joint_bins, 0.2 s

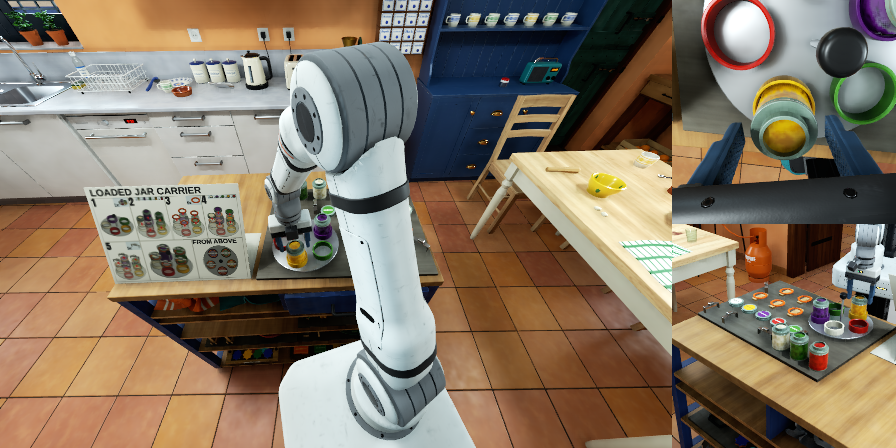R joints -15 19 122 0 38 19, 472 114 102, 0 0 -100, -6 -100 0, 68. Torso joints 555. Camera 0 127 686, 65 -20 -73, -29 -96 0

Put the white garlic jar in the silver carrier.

131 119 117 128 148 121 177 128
